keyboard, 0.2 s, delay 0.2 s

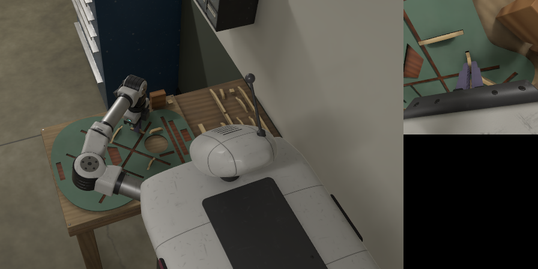R -141 1377 1103, 0 100 0, 38 0 93, 6. Base. Camera 1404, 6 78 62, 100 -7 0

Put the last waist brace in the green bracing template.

> f1 x6
